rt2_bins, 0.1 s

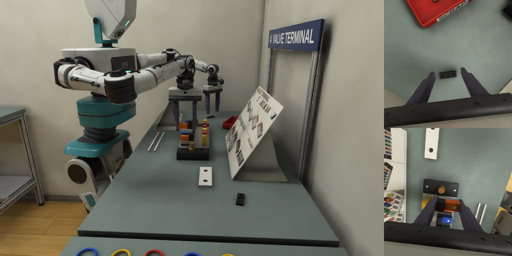R 453 -92 127, 0 0 -100, -98 -19 0, 56. L 457 500 50, 1 0 -100, -57 -82 -1, 72. Base. Camera 731 -1028 454, -25 92 -32, 97 26 -1

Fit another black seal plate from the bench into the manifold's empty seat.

0 128 128 128 128 128 128 165 126 129 128 128 128 128 111 128 128 128
